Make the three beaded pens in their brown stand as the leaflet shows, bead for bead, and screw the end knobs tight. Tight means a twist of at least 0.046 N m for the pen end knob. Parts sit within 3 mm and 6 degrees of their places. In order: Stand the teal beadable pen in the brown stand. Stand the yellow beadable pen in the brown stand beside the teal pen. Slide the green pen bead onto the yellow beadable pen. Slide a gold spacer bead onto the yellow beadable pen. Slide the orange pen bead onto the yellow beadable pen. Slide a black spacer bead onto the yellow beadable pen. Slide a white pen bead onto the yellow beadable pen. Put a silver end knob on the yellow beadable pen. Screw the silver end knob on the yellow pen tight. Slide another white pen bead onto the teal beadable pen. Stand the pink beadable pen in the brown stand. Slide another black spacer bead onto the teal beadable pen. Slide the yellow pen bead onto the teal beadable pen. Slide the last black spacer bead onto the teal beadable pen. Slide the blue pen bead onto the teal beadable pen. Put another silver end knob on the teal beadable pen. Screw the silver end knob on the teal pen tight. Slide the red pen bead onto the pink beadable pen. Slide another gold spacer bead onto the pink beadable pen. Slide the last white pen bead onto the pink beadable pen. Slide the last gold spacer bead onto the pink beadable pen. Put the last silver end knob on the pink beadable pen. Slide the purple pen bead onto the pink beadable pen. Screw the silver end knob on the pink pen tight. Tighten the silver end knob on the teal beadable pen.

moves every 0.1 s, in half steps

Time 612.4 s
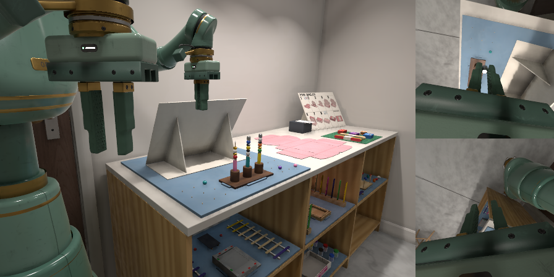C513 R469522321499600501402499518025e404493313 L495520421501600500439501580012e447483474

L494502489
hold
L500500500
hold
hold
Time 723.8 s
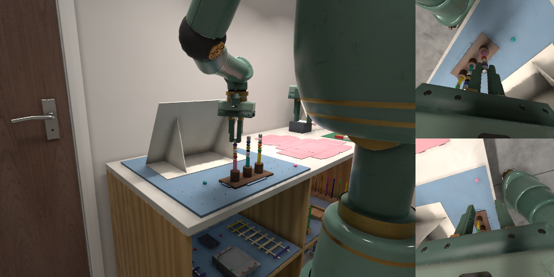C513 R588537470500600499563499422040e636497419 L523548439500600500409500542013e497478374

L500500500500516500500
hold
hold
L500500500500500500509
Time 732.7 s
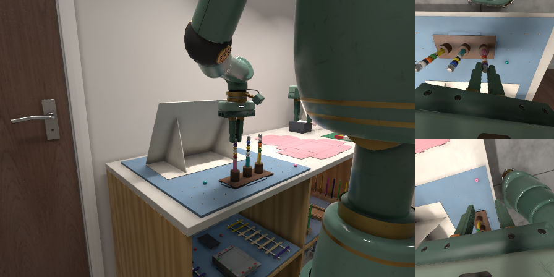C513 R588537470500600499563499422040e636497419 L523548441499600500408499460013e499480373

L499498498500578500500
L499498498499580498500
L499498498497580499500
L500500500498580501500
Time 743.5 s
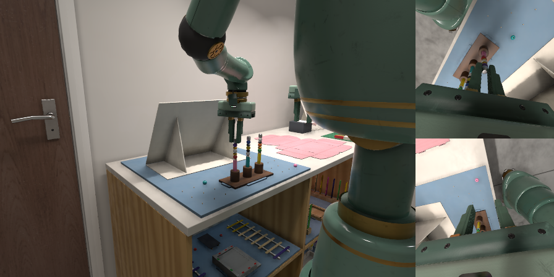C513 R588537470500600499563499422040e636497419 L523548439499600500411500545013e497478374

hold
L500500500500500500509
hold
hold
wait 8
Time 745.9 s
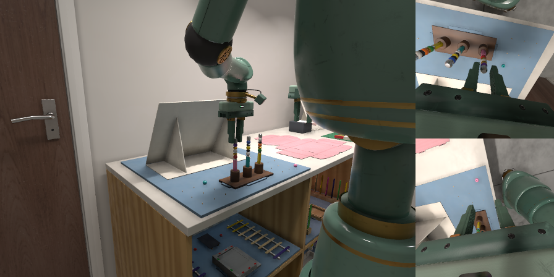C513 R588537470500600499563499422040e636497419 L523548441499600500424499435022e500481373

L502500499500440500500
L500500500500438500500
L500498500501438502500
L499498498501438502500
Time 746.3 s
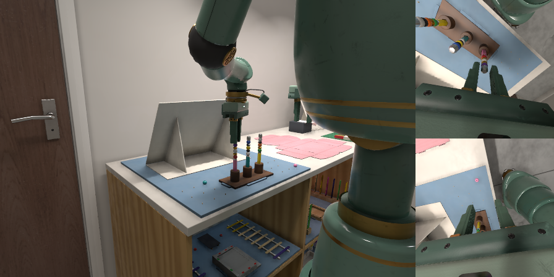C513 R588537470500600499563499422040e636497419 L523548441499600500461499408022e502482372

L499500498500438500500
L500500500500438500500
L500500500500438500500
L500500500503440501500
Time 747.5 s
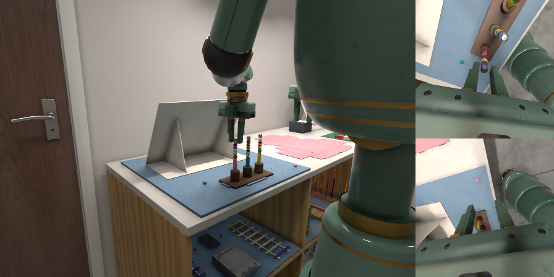C513 R588537470500600499563499422040e636497419 L521548441499600499584500445022e509487369

L500498500500476500500
hold
hold
hold
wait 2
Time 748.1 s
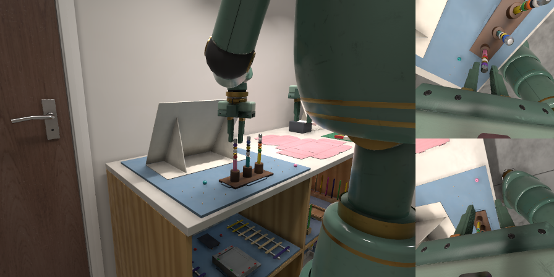C513 R588537470500600499563499422040e636497419 L521548441499600499589500454022e510487369

hold
L500500500500500500497
L500500500500500500497
L500498500500500500497
hold
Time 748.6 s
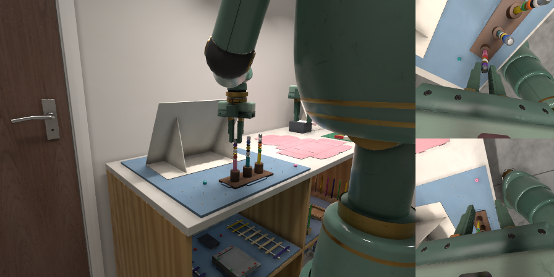C513 R588537470500600499563499422040e636497419 L521548441499600499589500455016e510487369

L500498500500500500497
hold
L499500498500500500497
hold
L500500500500500500497
L500500500500500500497
L500500500500500500497
L499500498500500500497
hold
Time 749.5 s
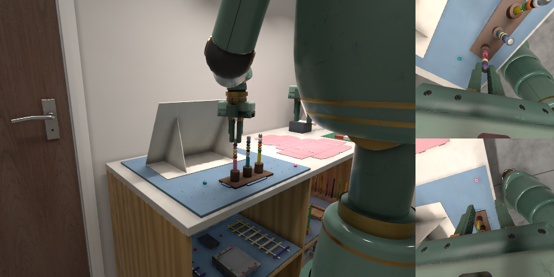C513 R588537470500600499563499422040e636497419 L521548441499600499589500455013e510487369

hold
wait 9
L502500499500518500500
L502500499500550500500
L500500500500572500500
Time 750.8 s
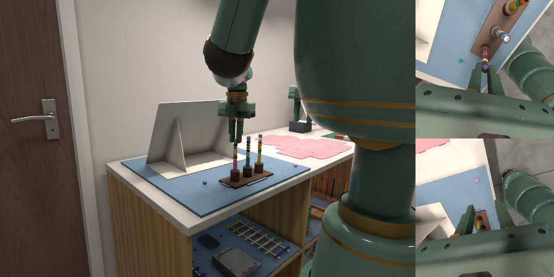C513 R588537470500600499563499422040e636497419 L521548441499600499584500446013e509486369

L498500501500580500500
L500500500500580500500
L500500500500578500500
L500500500500578500497
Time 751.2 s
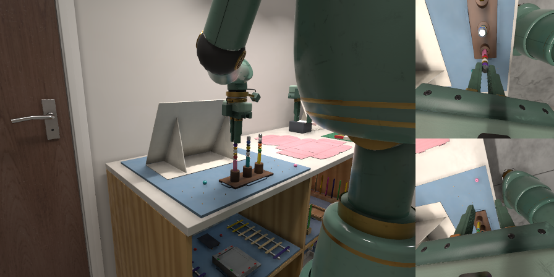C513 R588537470500600499563499422040e636497419 L522548442499600500533500406013e505485370

L499500498497580499500
L499500498497580499500
L501500497500580500500
L501498497500580500500
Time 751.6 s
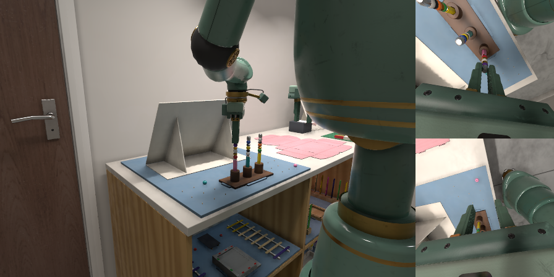C513 R588537470500600499563499422040e636497419 L522548441499600500482499402013e503483371

L500498500500580500500
L500500500500568500500
L499500498498548501500
L499500498497532499497
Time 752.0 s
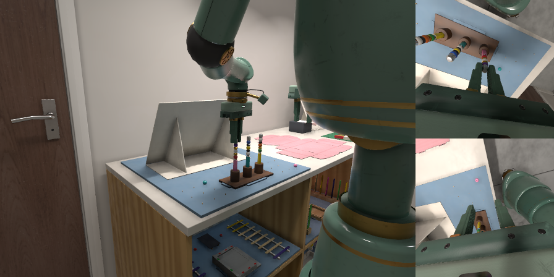C513 R588537470500600499563499422040e636497419 L523548441499600500432499427013e501481372

L499498498499526498500
L499498498500526500500
L501500497500528500500
L499500498500496500500
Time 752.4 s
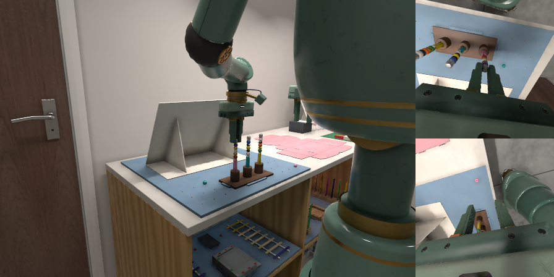C513 R588537470500600499563499422040e636497419 L523548441499600500419500442013e500481373

hold
hold
hold
hold
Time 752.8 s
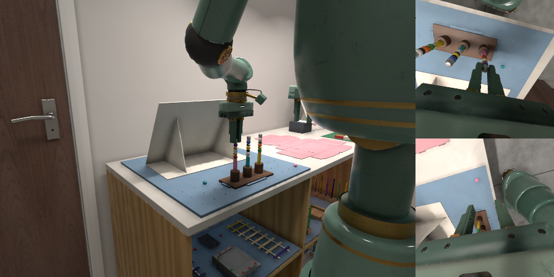C513 R588537470500600499563499422040e636497419 L523548441499600500423500436013e500481372

L500500500500500500509
hold
hold
hold
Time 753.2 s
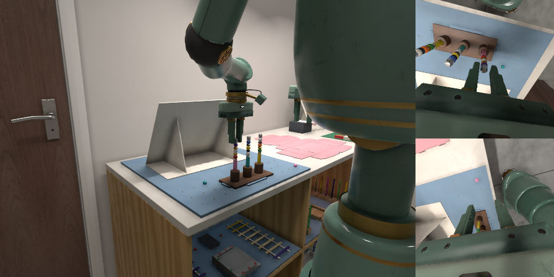C513 R588537470500600499563499422040e636497419 L523548441499600500423500436022e500481372

hold
hold
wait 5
L499498498500486500500
L499498498500462500500
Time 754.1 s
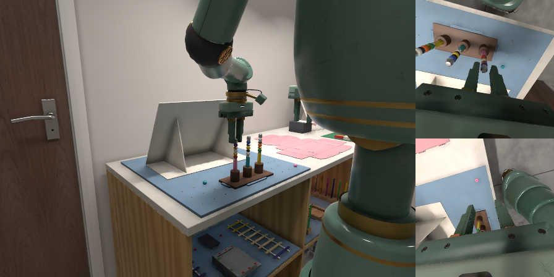C513 R588537470500600499563499422040e636497419 L523548441499600500424500435022e500481372

L501500497500444500500
L502500499500438500500
L500498500501438502500
L500500500501438502500
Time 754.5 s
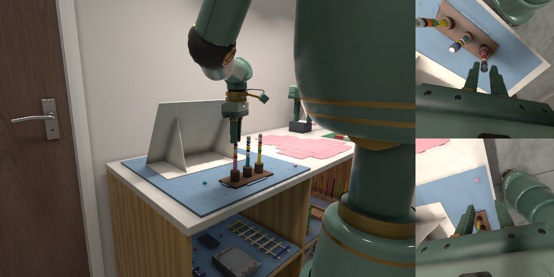C513 R588537470500600499563499422040e636497419 L523548441499600500461500408022e502482372

L500500500500438500500
L499500498500438500500
L500498500503440501500
L500500500503452501500
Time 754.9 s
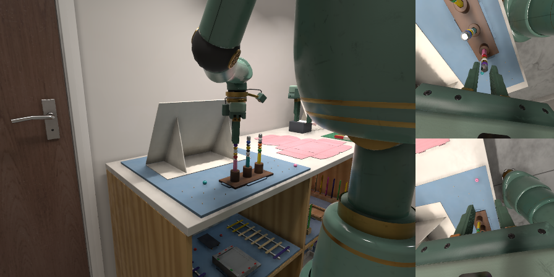C513 R588537470500600499563499422040e636497419 L522548441499600500506501400022e504484371

L502500499500476500500
hold
hold
hold
hold
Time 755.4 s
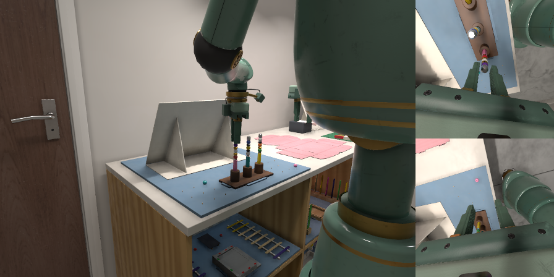C513 R588537470500600499563499422040e636497419 L522548441499600500517501401022e504484370

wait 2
L499500498500500500497
L499500498500500500497
L499498498500500500497
L500498500
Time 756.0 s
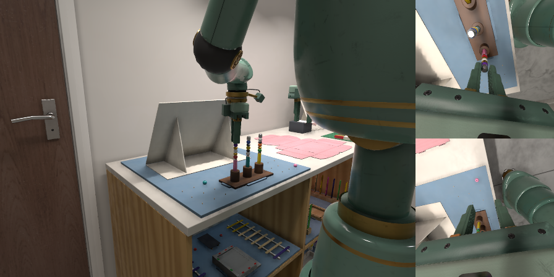C513 R588537470500600499563499422040e636497419 L522548441499600500517500401015e504484370

L500500500500500500497
hold
L500500500500500500497
hold
L500500500500500500497
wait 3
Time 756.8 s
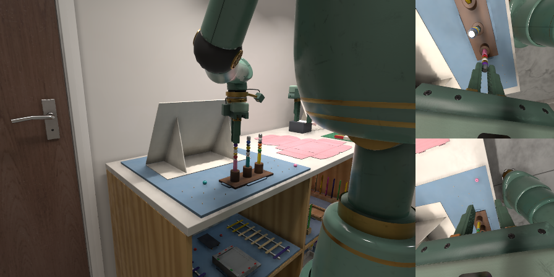C513 R588537470500600499563499422040e636497419 L522548441499600500517500401013e504484371

hold
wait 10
L499500498500506500500
L501500497500514500500
L502500499500520500500
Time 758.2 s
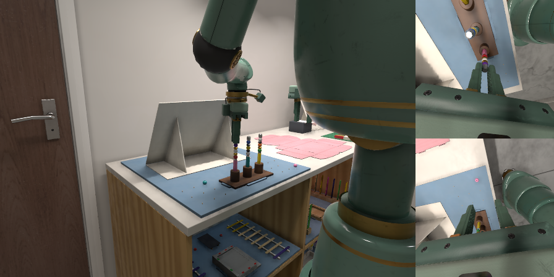C513 R588537470500600499563499422040e636497419 L522548441499600500510500401013e504484370

L500500500500522500500
L500500500500522500500
L500500500500522500500
L501500497500522500497
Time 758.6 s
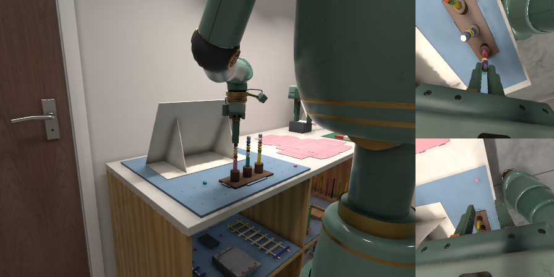C513 R588537470500600499563499422040e636497419 L522548441498600501494500400013e503484371

L501500497499522498500
L500500500499522498500
L500500500500496500500
L501498497501486502500
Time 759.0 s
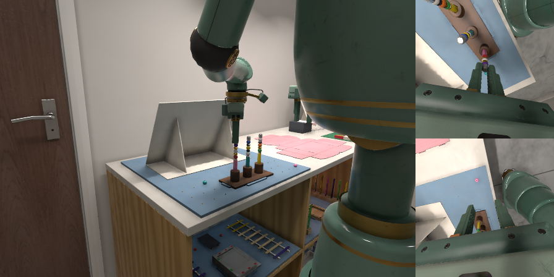C513 R588537470500600499563499422040e636497419 L522548441499600501489501401012e503483371

hold
hold
L500500500
L500500500500500500509
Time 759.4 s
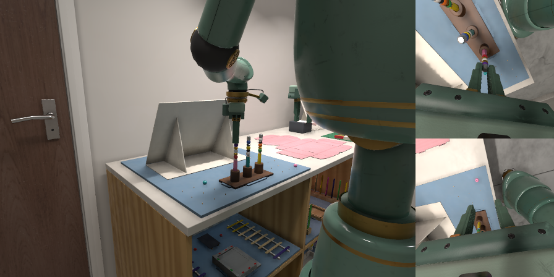C513 R588537470500600499563499422040e636497419 L522548441498600501490501401012e503484371

hold
hold
hold
hold
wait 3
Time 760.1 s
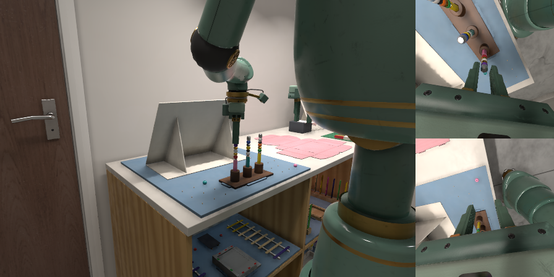C513 R588537470500600499563499422040e636497419 L522548441498600501489501401021e503484371

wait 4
L503498501
hold
hold
L500498500500500500497
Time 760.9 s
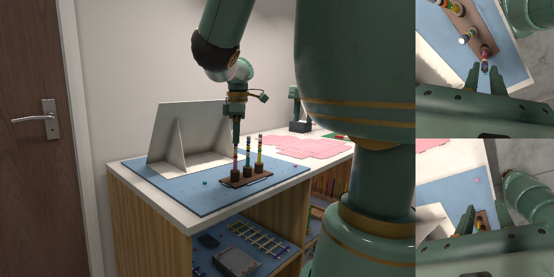C513 R588537470500600499563499422040e636497419 L523548442498600501489501401021e503483371

L500498500500500500497
L500500500500500500497
L499500498500500500497
L499500498500500500497
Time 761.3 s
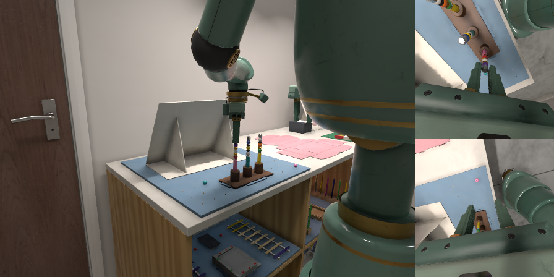C513 R588537470500600499563499422040e636497419 L523548442498600501489501401015e503483371

L500500500500500500497
L500500500500500500497
L502498499500500500497
hold
hold
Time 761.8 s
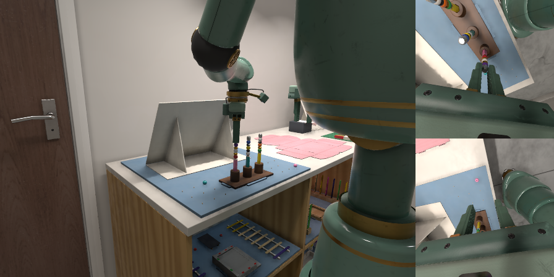C513 R588537470500600499563499422040e636497419 L523548442498600501489500401012e503483371

hold
L500500500500500500497
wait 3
L499498498500504500500
L499500498500508500500
L500500500500510500500
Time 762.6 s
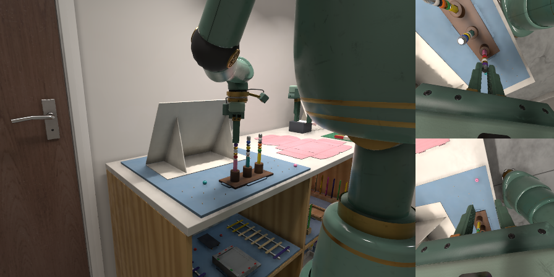C513 R588537470500600499563499422040e636497419 L523548442498600501487500401012e503483371

L502500499500510500500
L502498499500508500500
L501498497500508500500
hold
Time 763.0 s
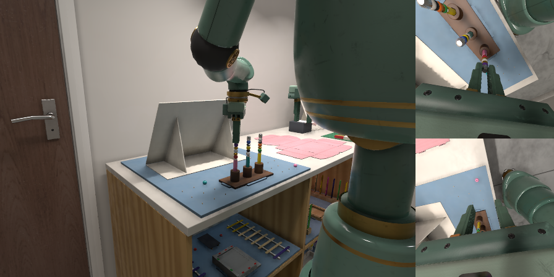C513 R588537470500600499563499422040e636497419 L523548441498600501480500402012e503483371

hold
L500500500
hold
hold
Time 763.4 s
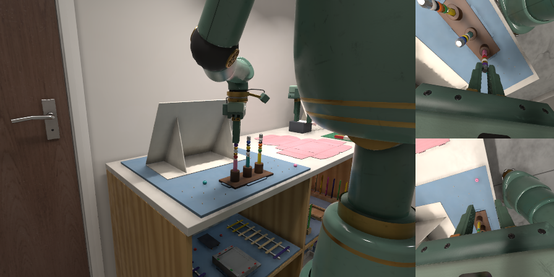C513 R588537470500600499563499422040e636497419 L523548442498600501480500402012e503483371

hold
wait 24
L499498498500504500500
L499500498500506500500
L500500500500506500500
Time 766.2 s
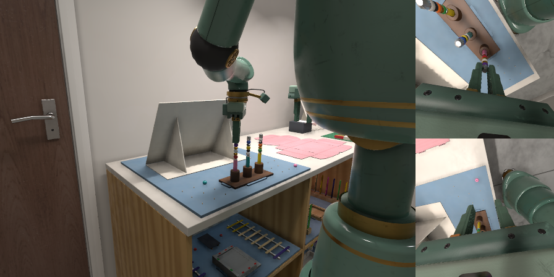C513 R588537470500600499563499422040e636497419 L523548441498600501478501403012e503483371

L502500499500506500500
L501500497
hold
hold
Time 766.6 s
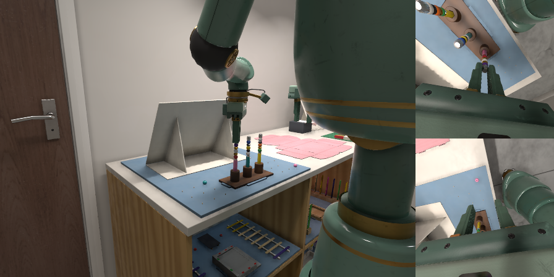C513 R588537470500600499563499422040e636497419 L523548441498600501475501403012e502483371

hold
hold
hold
hold
hold
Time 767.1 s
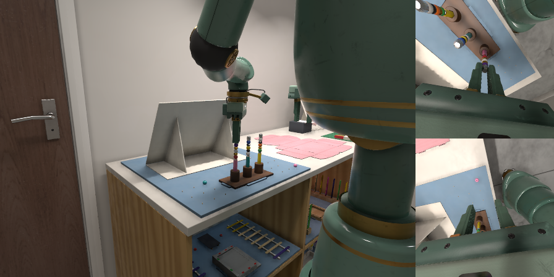C513 R588537470500600499563499422040e636497419 L523548441498600501475501403012e502483371

hold
hold
hold
hold
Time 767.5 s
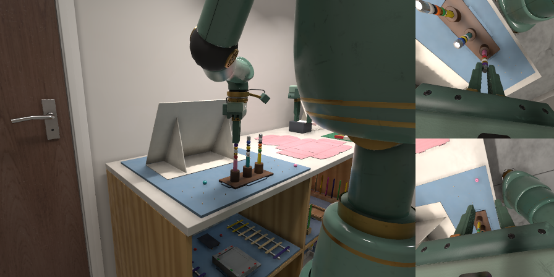C513 R588537470500600499563499422040e636497419 L523548441498600501475501403012e502483371

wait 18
L500500500500500500512
hold
hold
hold
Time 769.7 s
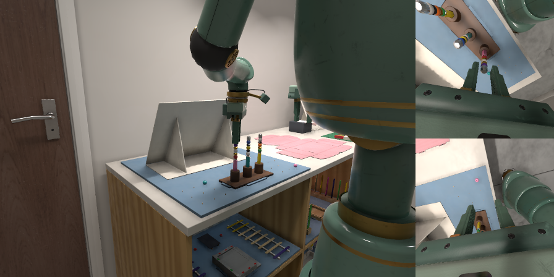C513 R588537470500600499563499422040e636497419 L523548441498600501475501403024e502483371

hold
hold
L500496500
L500490500
L500484500
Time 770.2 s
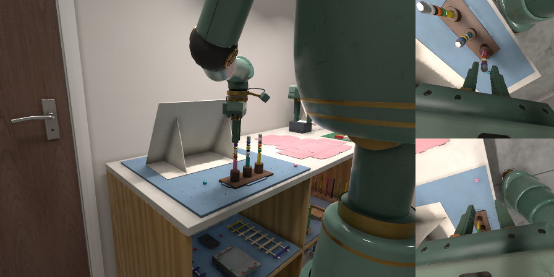C513 R588537470500600499563499422040e636497419 L523547441498600501475501403024e502483371

L500478500
L503474501
L508474506
L517478513499500498500
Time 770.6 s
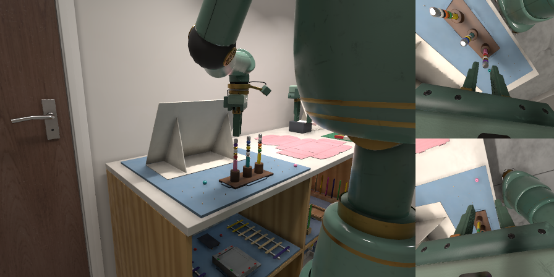C513 R588537470500600499563499422040e636497419 L524542442499600501475501403024e502482372

L524484519
L533492527
L538496529
L536500530
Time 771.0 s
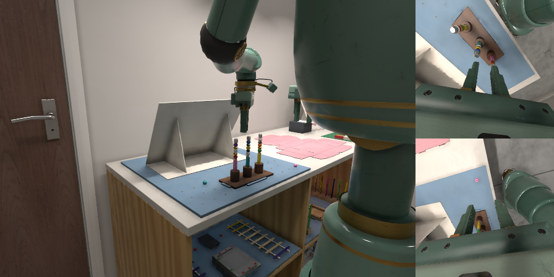C513 R588537470500600499563499422040e636497419 L531540448499600501475500403024e507479377

L528504526
L521506518500500500500
L512506509
L506504504
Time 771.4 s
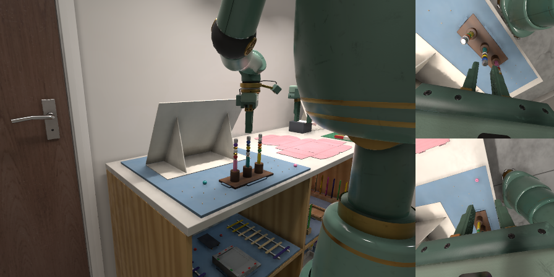C513 R588537470500600499563499422040e636497419 L535542452499600500475500403024e513476382

L503502501
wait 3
L499500498
hold
L500500500
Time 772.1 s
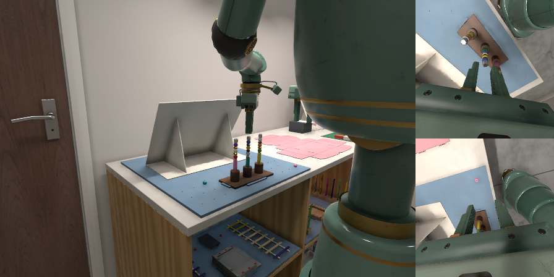C513 R588537470500600499563499422040e636497419 L535542452499600501475500403024e513476382

hold
hold
L499506498
L499514498
